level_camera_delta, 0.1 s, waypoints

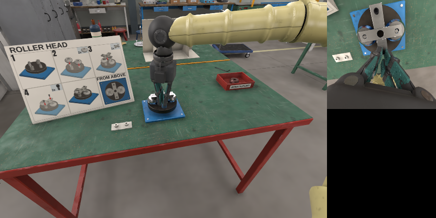R -1 342 478, 0 100 0, 97 0 -25, 8. Camera 1264, 0 64 77, 100 0 0

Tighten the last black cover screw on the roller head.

R492501506500575500492
